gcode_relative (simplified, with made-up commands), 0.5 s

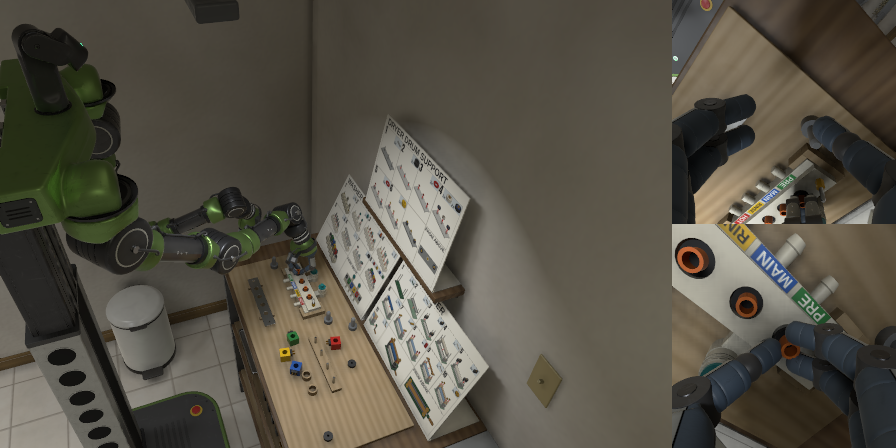R 590 122 58, -10 8 -99, -76 64 13, 1, tips 0 -10 145, 12 10 146, -12 8 146. L 459 235 124, 0 -1 -100, 82 57 0, 39, tips 0 29 146, 12 -27 146, -12 -27 146. Base. Camera 172 -1090 1353, 31 70 -65, 92 -38 4

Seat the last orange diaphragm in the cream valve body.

T1 G91 G1 X-0.3 Y-0.1 Z1.2 A0.0 B0.0 C0.0 S0.0
T2 G91 G1 X0.0 Y0.0 Z0.0 A0.0 B0.0 C0.0 S39.0
